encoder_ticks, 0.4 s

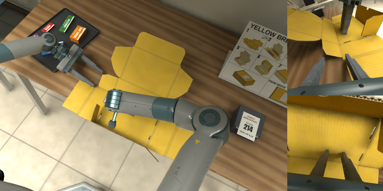R joints 93 12 -114 107 -115 70 -77, 589 18 798, 35 1 -94, -2 100 0, 40. L joints 67 50 -87 76 145 -57 79, 655 209 811, 2 -87 -50, -99 4 -12, 65. Torso joints 649. Base. Camera 165 -174 1861, 43 12 -89, 43 -90 9
3111,2179,752,3269,734,2843,1170,40,2815,2619,1055,2913,3693,1404,2951,65,649,0,0,2048

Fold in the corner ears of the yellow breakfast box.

3105,2180,748,3266,732,2840,1170,40,2797,2600,1091,2874,3671,1382,3028,65,649,0,0,2048
